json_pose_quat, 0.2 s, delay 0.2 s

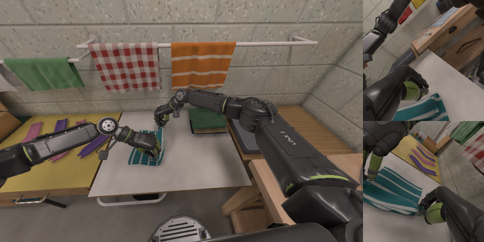R 583 30 91, 2 7 -100, 27 96 7, 0, tips 16 44 123, 21 58 126, 4 58 126, -12 52 121, -28 53 110. L 395 72 91, -4 -22 -97, 18 96 -23, 0, tips 15 -43 125, 21 -54 126, 4 -51 125, -13 -50 122, -28 -53 109. Base. Head -8 45. Camera 105 -10 588, 70 -10 -71, -14 -99 0
{"right": {"position": [0.583, 0.030, 0.091], "rotation": [0.005, 0.136, 0.990, 0.034], "gripper": 0.000, "thumb": [0.016, 0.044, 0.123], "index": [0.021, 0.058, 0.126], "middle": [0.004, 0.058, 0.126], "ring": [-0.012, 0.052, 0.121], "little": [-0.028, 0.053, 0.110]}, "left": {"position": [0.395, 0.072, 0.091], "rotation": [0.011, -0.094, -0.989, 0.114], "gripper": 0.000, "thumb": [0.015, -0.043, 0.125], "index": [0.021, -0.054, 0.126], "middle": [0.004, -0.051, 0.125], "ring": [-0.013, -0.050, 0.122], "little": [-0.028, -0.053, 0.109]}, "base": [0.000, 0.000, 0.000], "head": [-0.139, 0.785]}

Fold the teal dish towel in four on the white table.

{"right": {"position": [0.580, 0.006, 0.085], "rotation": [0.009, 0.132, 0.990, 0.038], "thumb": [0.017, 0.057, 0.117], "index": [0.021, 0.047, 0.121], "middle": [0.004, 0.051, 0.123], "ring": [-0.012, 0.051, 0.121], "little": [-0.028, 0.053, 0.109]}, "left": {"position": [0.404, 0.074, 0.089], "rotation": [0.002, -0.124, -0.989, 0.080], "gripper": 0.014, "thumb": [0.015, -0.031, 0.124], "index": [0.021, -0.060, 0.125], "middle": [0.004, -0.063, 0.125], "ring": [-0.013, -0.061, 0.122], "little": [-0.028, -0.062, 0.109]}, "head": [-0.142, 0.786]}
